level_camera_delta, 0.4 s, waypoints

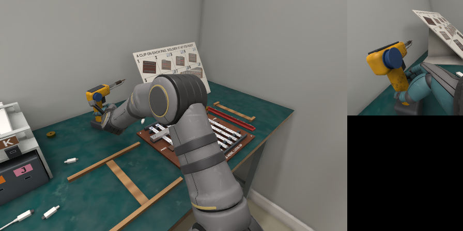R -295 388 659, -84 38 39, 42 -1 91, 29, tips 13 18 104, 18 58 105, 4 59 105. Base. Camera 450, 1 52 85, 100 -2 0

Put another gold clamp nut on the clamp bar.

R500501500500500500491t501502500i500499500m500500500
